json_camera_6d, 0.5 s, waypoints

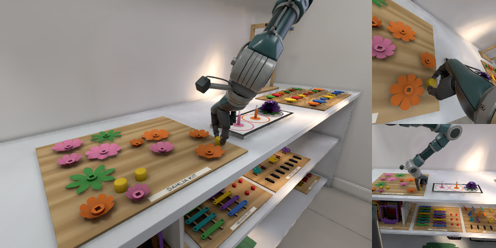R 98 39 556, 1 94 34, -26 -33 91, 11, tips 15 29 124, 15 64 125, 7 44 65, -10 41 57, -21 40 53. Base. Camera 261, -2 -94 -35
{"arm": {"position": [0.098, 0.039, 0.556], "rotation": [-0.966, 0.101, -0.238, -0.258, -0.329, 0.908], "gripper": 0.011, "thumb": [0.015, 0.029, 0.124], "index": [0.015, 0.064, 0.125], "middle": [0.007, 0.044, 0.065], "ring": [-0.010, 0.041, 0.057], "little": [-0.021, 0.040, 0.053]}, "base": [0.000, 0.000, 0.000]}

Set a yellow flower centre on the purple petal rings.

{"arm": {"position": [0.107, 0.001, 0.552], "rotation": [-0.966, 0.101, -0.237, -0.258, -0.330, 0.908], "gripper": 0.000, "thumb": [0.015, 0.037, 0.122], "index": [0.016, 0.056, 0.123], "middle": [0.007, 0.045, 0.063], "ring": [-0.011, 0.044, 0.055], "little": [-0.021, 0.042, 0.051]}, "base": [-0.001, 0.000, -0.001]}
